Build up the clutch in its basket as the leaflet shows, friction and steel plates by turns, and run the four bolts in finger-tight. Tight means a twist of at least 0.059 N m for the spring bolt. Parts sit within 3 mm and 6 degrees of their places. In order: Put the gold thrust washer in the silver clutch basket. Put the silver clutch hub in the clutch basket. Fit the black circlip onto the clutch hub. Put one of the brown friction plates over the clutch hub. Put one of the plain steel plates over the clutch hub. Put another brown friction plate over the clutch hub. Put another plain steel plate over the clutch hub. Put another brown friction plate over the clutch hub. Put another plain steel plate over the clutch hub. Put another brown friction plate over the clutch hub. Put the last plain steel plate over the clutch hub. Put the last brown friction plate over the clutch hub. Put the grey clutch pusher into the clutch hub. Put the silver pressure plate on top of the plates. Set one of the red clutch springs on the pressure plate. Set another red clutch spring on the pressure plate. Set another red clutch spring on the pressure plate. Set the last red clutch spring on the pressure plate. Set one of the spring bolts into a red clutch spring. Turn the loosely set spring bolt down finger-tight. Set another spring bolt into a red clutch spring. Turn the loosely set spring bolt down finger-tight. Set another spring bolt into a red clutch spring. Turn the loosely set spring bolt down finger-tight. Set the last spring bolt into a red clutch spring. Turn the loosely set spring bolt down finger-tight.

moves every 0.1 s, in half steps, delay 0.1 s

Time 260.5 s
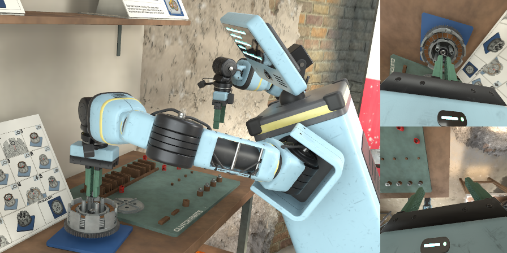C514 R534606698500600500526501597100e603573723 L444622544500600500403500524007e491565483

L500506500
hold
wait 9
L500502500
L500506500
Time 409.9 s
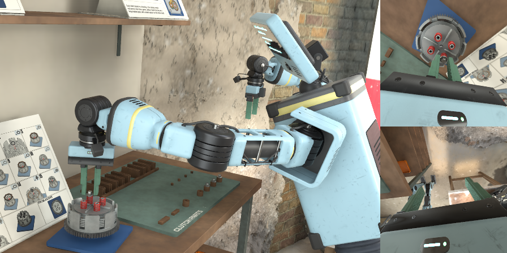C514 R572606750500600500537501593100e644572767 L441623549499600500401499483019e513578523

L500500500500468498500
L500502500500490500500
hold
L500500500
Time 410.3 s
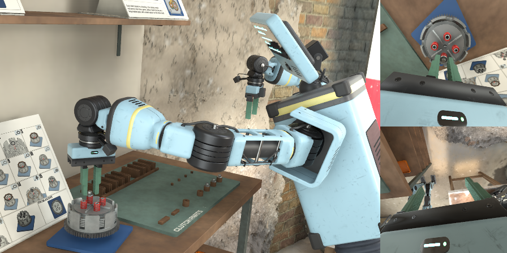C514 R572606750500600500537501593100e644572767 L441623549500600500411500455019e513578523

hold
hold
L500500500500500500481
hold
hold
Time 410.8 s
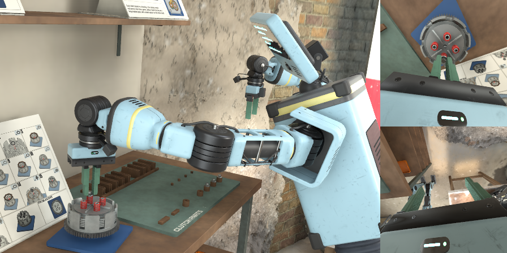C514 R572606750500600500537501593100e644572767 L441623549500600500411500455010e513578523

hold
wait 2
L500502500500512500500
L500502500500532500500
L500502500500560500500
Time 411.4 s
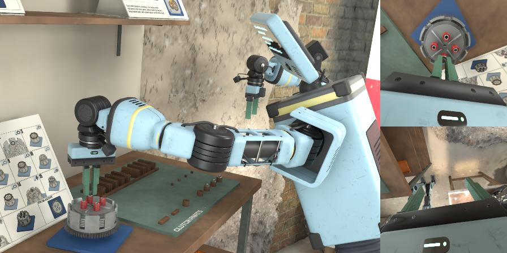C514 R572606750500600500537501593100e644572767 L441623549500600500408500461009e513578523

L500502500500588500500
Re500502500 L500502500500602500500e502496500
L502502500500606500500
L502502500500608500500
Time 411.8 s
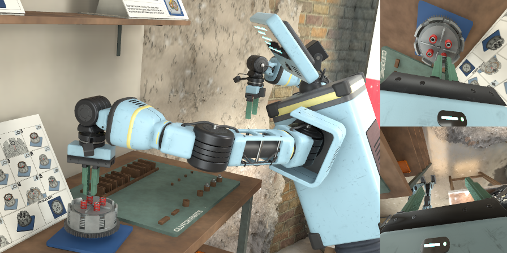C514 R572606750500600499537501593100e644572767 L441623549500600500403500526009e513578523

L502502500500608500500
L502502500500608498500
L502502500500608498500
L502502500500608500500
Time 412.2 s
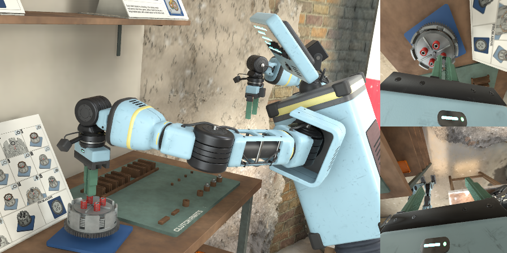C514 R572606750500600500537501593100e644572767 L441623549500600500452500588009e513578523

Re500502500 L502500500500608500500e502496498
L502500498500608500500
L502500498500608500500
L502500498500608498500
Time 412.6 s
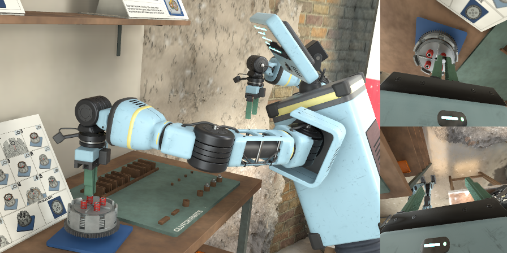C514 R572606750500600499537501593100e644573767 L441623549499600500530500595009e513578523

L502502500498608498500
L502502500500608500500
Re500502500 L502500498500608500500e502496498
L502500498500608500500
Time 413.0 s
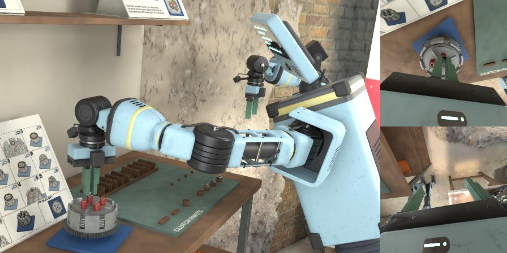C514 R572606750500600499537501593100e644573767 L441623549499600501590500544009e513579523

L500502498500606500500
L500502498500606500500
L500502498498608500500
L500500498498608500500
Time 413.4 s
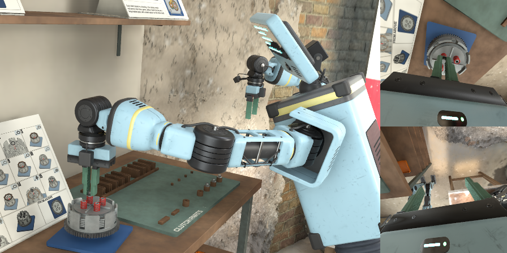C514 R572606750500600499537501593100e644573767 L441623549500600501594500467009e513579523

L500500498500608500500e498496500
L500500498500608500500
L500500500500608500500
L500500500498596500500
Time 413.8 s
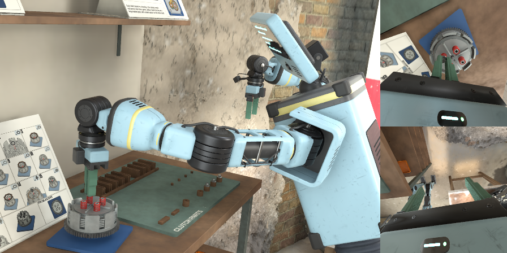C514 R572606750500600500537501593100e644573767 L441623549500600501541501409009e513579523

L500500500498574500500
L500500500500546500500
L500500500500520500500
hold
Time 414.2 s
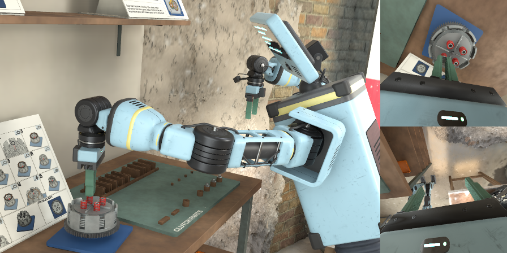C514 R572606750500600500537501593100e644573767 L441623549500600500495500400009e513579523

hold
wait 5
L500500500500500500514
L500500500500500500510
hold
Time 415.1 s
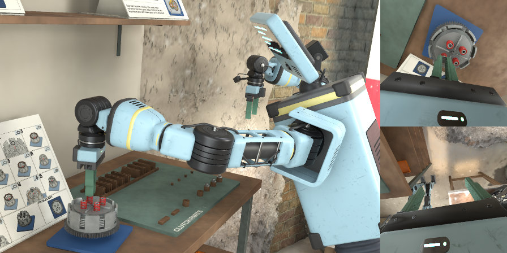C514 R572606750500600500537501593100e644573767 L441623549500600500494500400016e513579523

hold
L500500500500498500500
L500500500500480500500
L500500500500456500500
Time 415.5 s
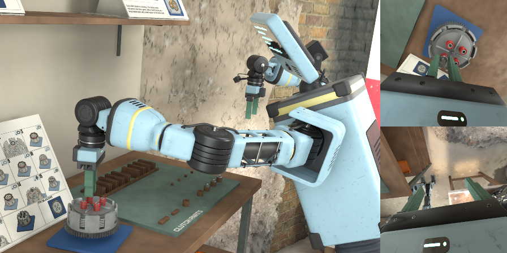C514 R572606750500600500537501593100e644573767 L441623549500600500495500400019e513579523

L500500500500428500500e500494498
L500500500500406500500
L500500500500396500500
L500500498500394500500
